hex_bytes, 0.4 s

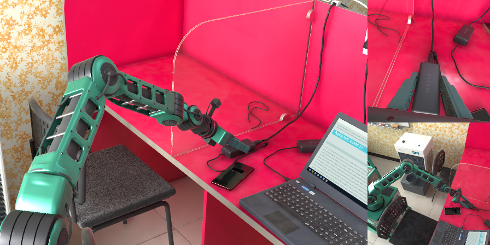R 223 972 1689, 67 59 44, 55 0 -84, 49. Camera 999, 1 47 88, 100 -3 0

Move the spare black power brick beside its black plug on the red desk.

85480A872800800800B40
